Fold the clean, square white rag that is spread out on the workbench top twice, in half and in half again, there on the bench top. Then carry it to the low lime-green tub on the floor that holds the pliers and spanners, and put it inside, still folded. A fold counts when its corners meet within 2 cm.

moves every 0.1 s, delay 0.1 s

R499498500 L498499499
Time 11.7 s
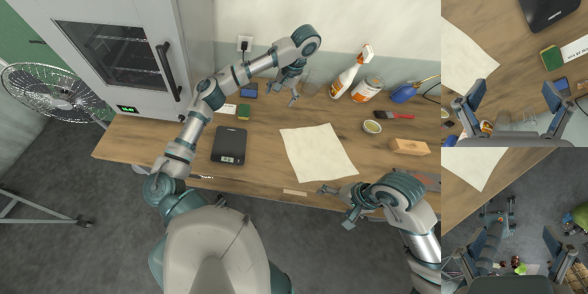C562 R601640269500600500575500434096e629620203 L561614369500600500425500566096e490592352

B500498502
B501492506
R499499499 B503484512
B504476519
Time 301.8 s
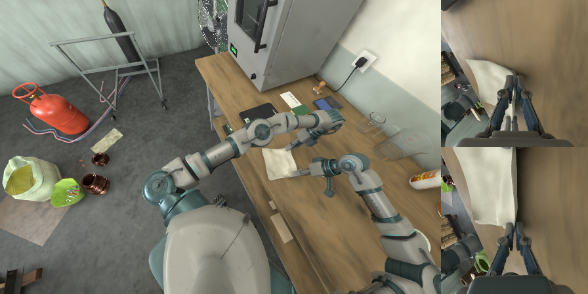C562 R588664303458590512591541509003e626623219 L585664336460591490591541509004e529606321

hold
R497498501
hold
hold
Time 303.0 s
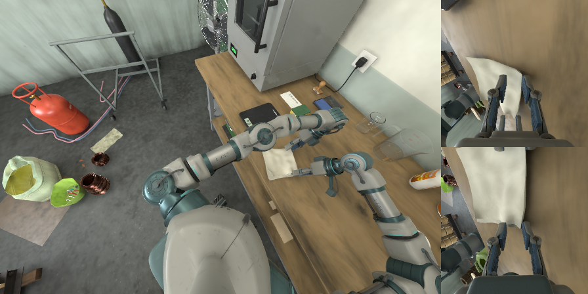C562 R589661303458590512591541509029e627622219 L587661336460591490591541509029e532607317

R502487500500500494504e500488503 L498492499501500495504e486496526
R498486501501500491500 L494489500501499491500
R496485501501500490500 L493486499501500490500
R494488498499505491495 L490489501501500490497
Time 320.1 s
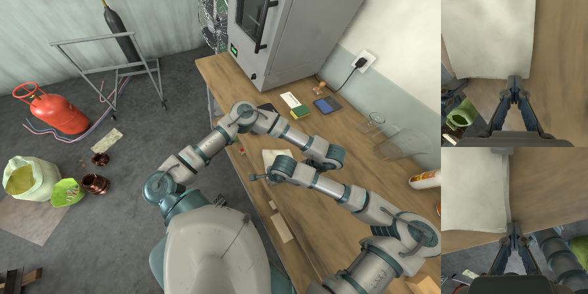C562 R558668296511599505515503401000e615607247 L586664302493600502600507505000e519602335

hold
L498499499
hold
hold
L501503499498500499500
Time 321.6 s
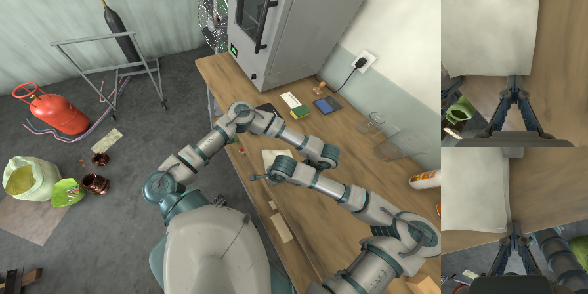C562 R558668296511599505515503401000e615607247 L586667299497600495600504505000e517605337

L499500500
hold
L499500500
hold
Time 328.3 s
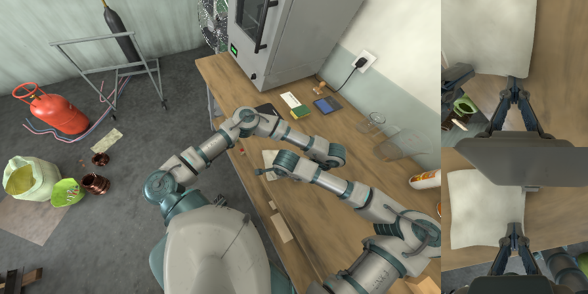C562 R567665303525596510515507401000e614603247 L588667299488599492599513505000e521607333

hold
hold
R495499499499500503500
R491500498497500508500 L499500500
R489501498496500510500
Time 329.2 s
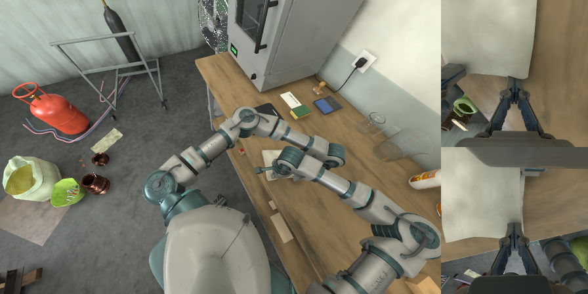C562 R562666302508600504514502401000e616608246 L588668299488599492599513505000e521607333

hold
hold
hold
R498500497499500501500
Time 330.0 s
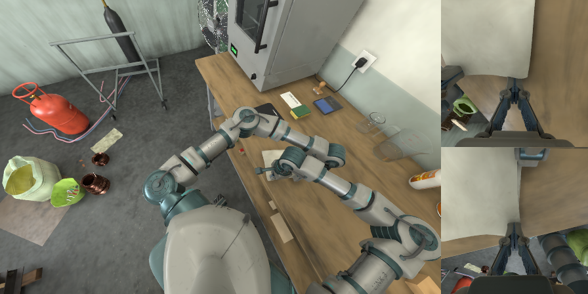C562 R561666300503600501514501401000e617609245 L588668299488599492599513505000e521607333

R499499500
hold
R499500499
hold
R499500500
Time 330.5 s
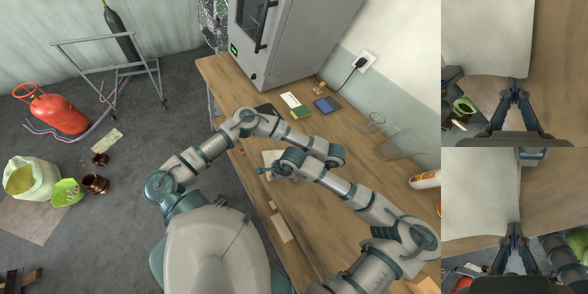C562 R561667300502600501514501401000e617609245 L588668299488599492599513505000e521607333

R499500500
hold
R497500500
R496500500
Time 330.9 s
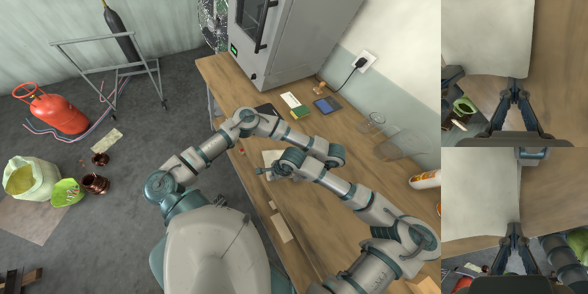C562 R561667300502600501514501401000e617610245 L588668299488599492599513505000e521607333

R496500501
R495500501
R495500500
R495500500
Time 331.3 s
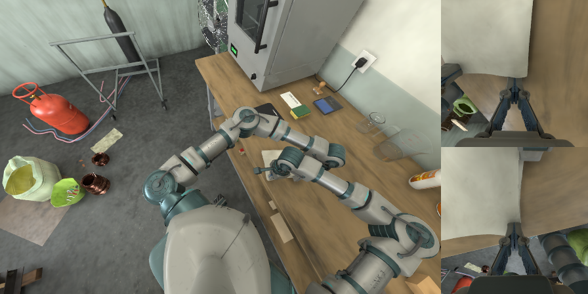C562 R559667301503600501514501401000e616610246 L588668299488599492599513505000e521607333

R495500500
R495499501
hold
R497500500
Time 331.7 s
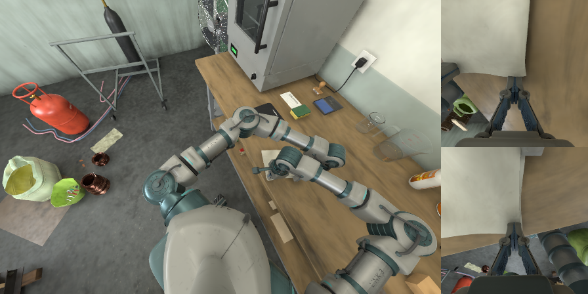C562 R558667301503600501514501401000e615610247 L588668299488599492599513505000e521607333

hold
hold
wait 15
R499491498 L499499500
R500484496 L499495500500501500500
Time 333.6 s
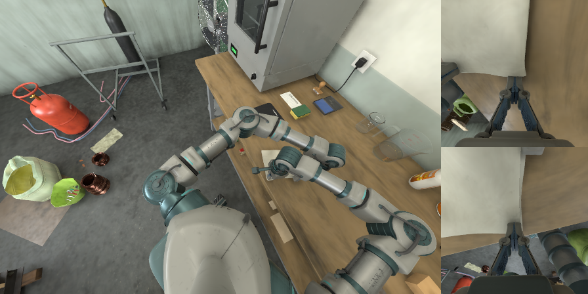C562 R558667301503600501514501401000e615610247 L588668299488599492599513505000e521607333

R502483492500500499500 L499484501501501500500
R505486489 L497474504502500500500
R507489488 L493471511
R507491489 L488473517500500499514
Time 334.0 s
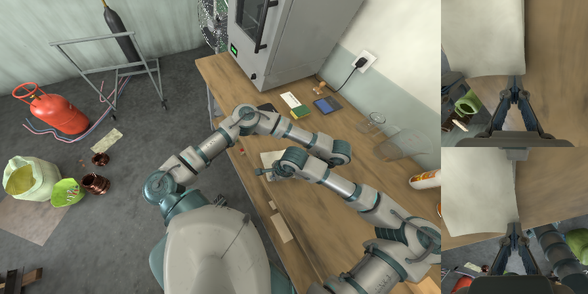C562 R560661297503600501514501401000e617606244 L587660301487599494599513505000e520604333

R507494491499500501500 L482481521501500498510
R506496493 L477488522502500497513
R505498495499500501500 L476491523502500496500
R503498497499500502500 L478492523501500496510
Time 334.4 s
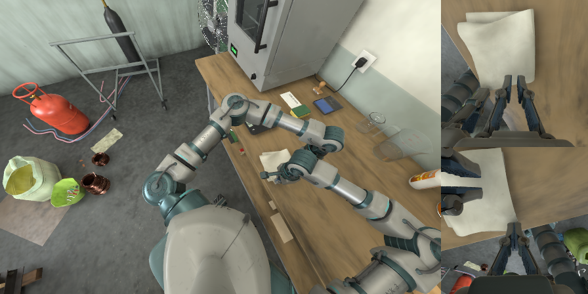C562 R563659293502600501515500401000e619606239 L579653310492600496599509505013e511599340

R502498497 L481493519501500497500
R502498497 L484493515501500498500
L490495508
R499498499
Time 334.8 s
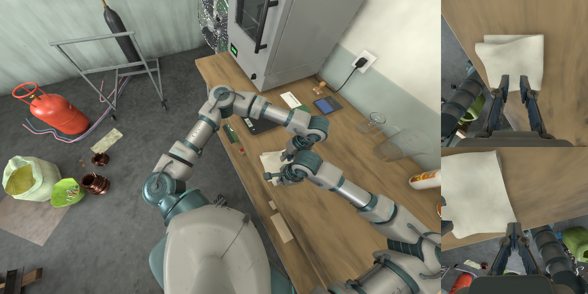C562 R565659292500600500514500401000e621606236 L572651318496600498600504505020e501597348

hold
hold
R493500499500501500514 L494505501501500499512
R486501498500502500530 L488511502502500498530
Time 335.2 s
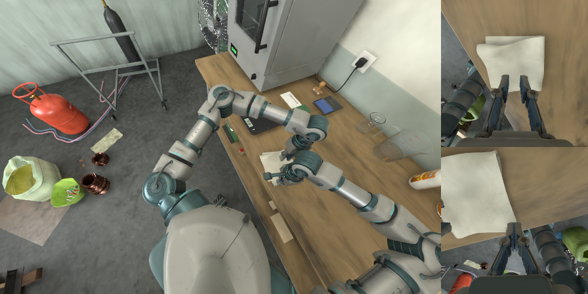C562 R565658292500600500514500401000e621606236 L572651318496600498600504505020e500597348

R482503497500503500500 L485515503502500497500
R483505498499504500500 L485517504502500497500
R485507499 L488520504
R489508500498501499500 L493519504
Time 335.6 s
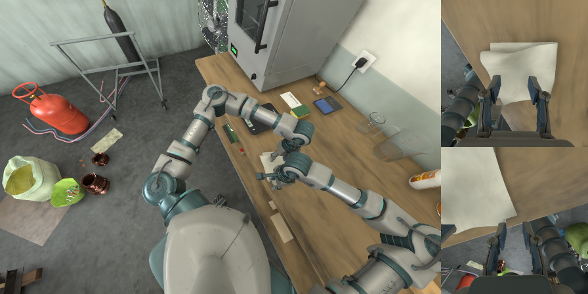C562 R558661291500600499510499400030e619607240 L566658319500600501600500505050e495600352

R492509501498500499500 L496514503
R494509501498500500500 L498508501
R497505499499500500500
hold
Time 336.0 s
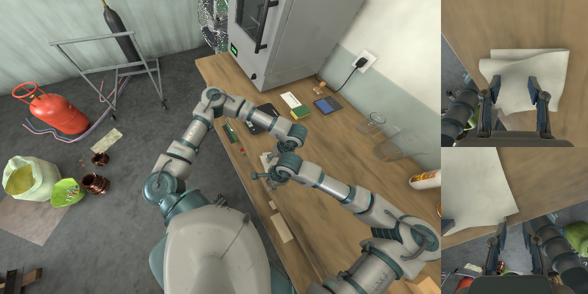C562 R555665292501600496509496401030e617609244 L565664321500600501600500505050e493603353

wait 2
L499499499
hold
R498500499 L500500498
R497501500 L500501497
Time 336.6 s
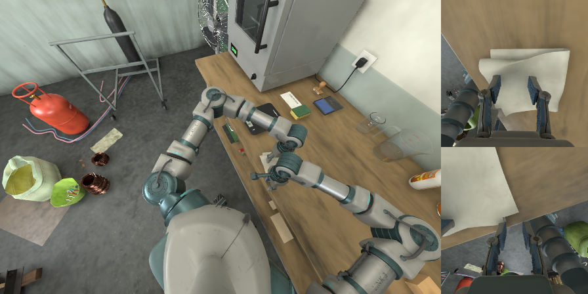C562 R555665292501600496509496401030e617609244 L565664321500600501600500505050e493603353

R497503501 L500502497
R498503500 L500503498
R499502499 L500502499
R499500499
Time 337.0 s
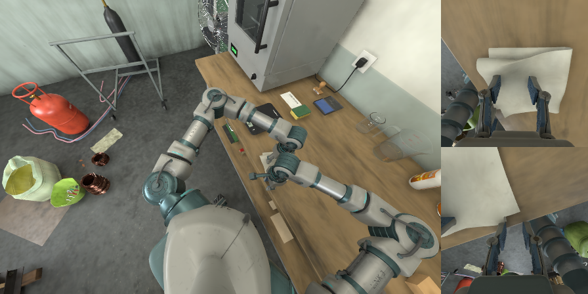C562 R554667292501600496509496401030e616610245 L565666320500600501600500505050e494604353

hold
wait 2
R499500499
R499501499
R500502499
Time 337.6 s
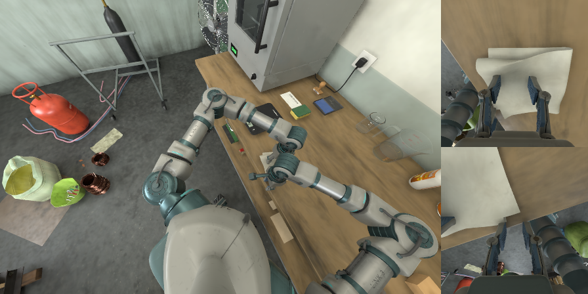C562 R554667292501600496509496401030e616610245 L565666320500600501600500505050e494604353

hold
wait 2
R499501499
hold
hold
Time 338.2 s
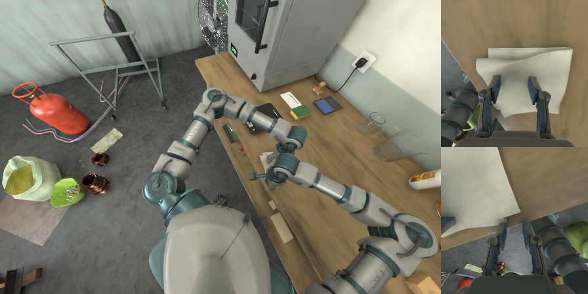C562 R554667292501600497509497400030e616610246 L565666320500600501600500505050e494604353

hold
L500499499
L500500499
L499500500
L499500500
L499500499
L499500499
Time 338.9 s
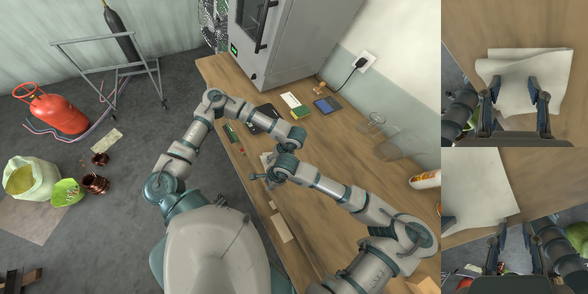C562 R554667292501600497509497400030e616610246 L565667320500600501600500505050e494605353

L499500501500501500500
L499500502500503500500
L499501502500503500500
L499501502500503500500
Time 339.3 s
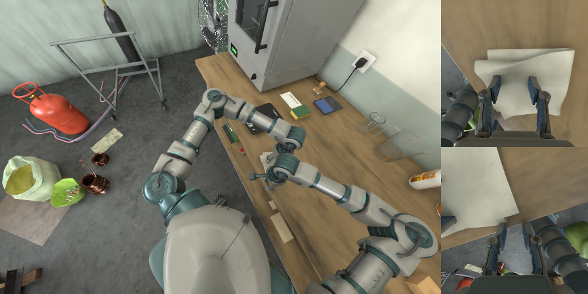C562 R554667292502600497509497400030e616610246 L565667321500600500600500503050e493605353

L499500503500503500500
L499500503500503500500
L499500503500503500500
L499500503501504499500
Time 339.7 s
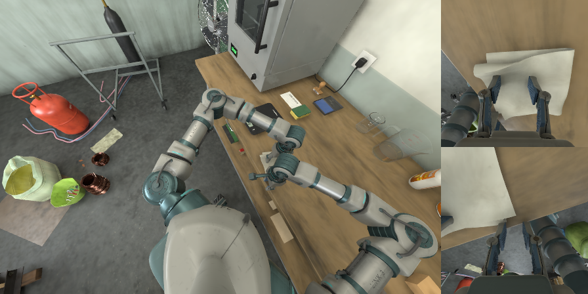C562 R554667292502600497509497400030e616610246 L565668322500600500600500499050e493605354

L499500503501503499500
L499500503500503500500
hold
hold
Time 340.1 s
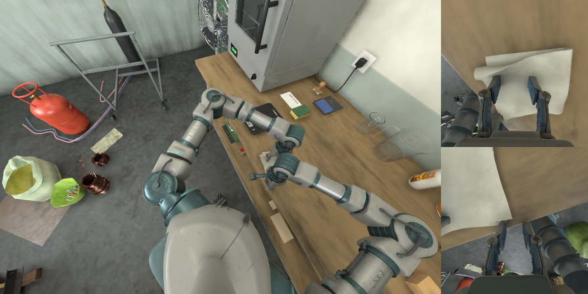C562 R554667292502600497509497400030e616610246 L565668323500600500600500494050e492606354

L500500501
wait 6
L499500501
L498500502500502499500
L498500503500503499500
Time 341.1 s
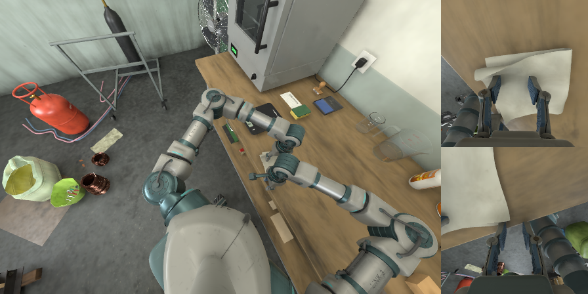C562 R554667292501600497509497400030e616610246 L565668323500600500600500493050e492606354

L498500504501503500500
L498500504501504500500
L498500504500504500500
L497500504500503500500
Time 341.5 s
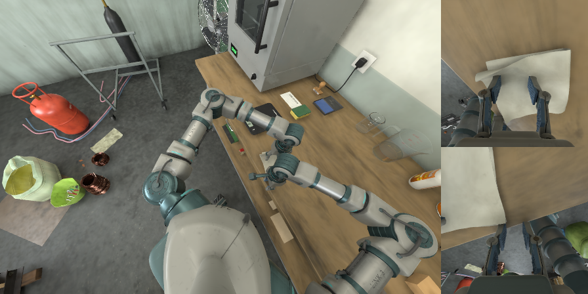C562 R554667292501600497509497400030e616610246 L565668325500600501599500488050e491606354

L497500504500503500500
L498500504500504500500
L498500504500504499500
L498500504500503499500
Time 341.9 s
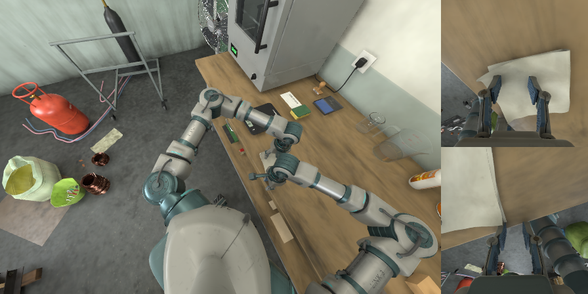C562 R554667292501600497509497400030e616610246 L564668326500600500599501483050e490606355

hold
hold
L499500500501500500500
hold
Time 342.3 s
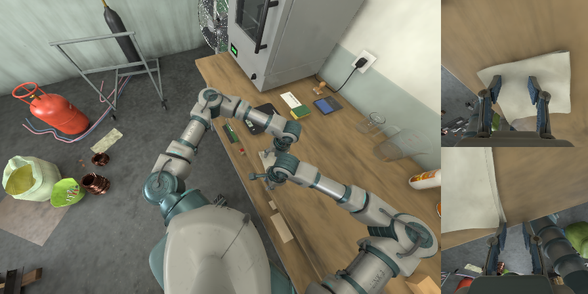C562 R554667292501600497509497400030e616610246 L564668327500600500598500480050e490606355

hold
hold
L500498500
L500496500
L500492500
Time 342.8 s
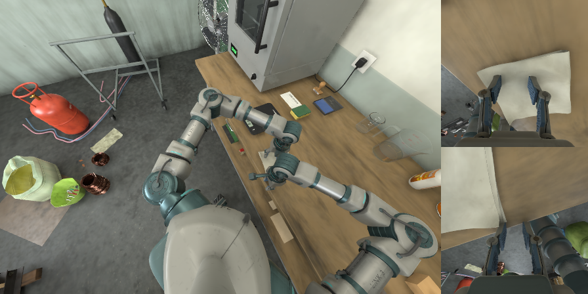C562 R554667292501600497509497400030e616610246 L564667327500600501598500480050e490606355

L500487499
R499498498 L500484499
R499494498 L499483499
R498489500 L498484499
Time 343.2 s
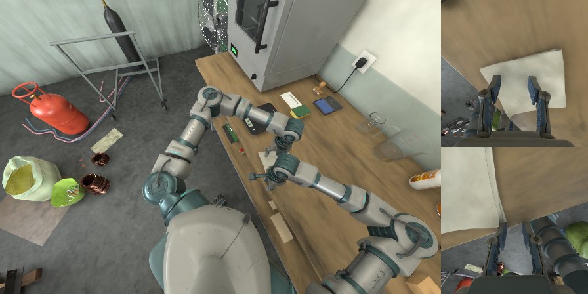C562 R554667292501600496509496400030e616610246 L564663327500600501598500480050e490603355

R497485502 L499484499
R497484508 L500485499
R498484513 L500488498
R499489509 L499493499
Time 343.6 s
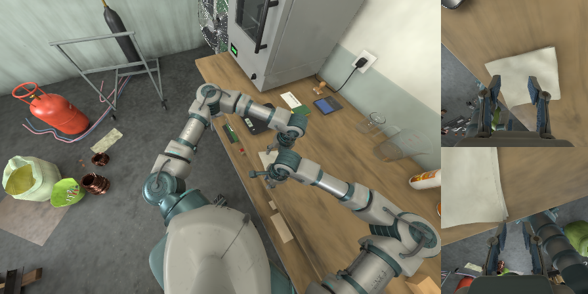C562 R553662294501600496509496401030e615607247 L564656327500600501598500480050e489600354

R499496503
hold
hold
hold
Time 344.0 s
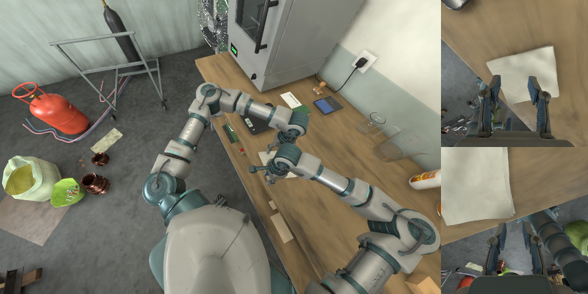C562 R553659296501600496509496401030e614606248 L564655327500600501598500480050e489600354

hold
R500499498
R501499498
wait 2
R499499499 L500498499
hold
L504498501500497500494
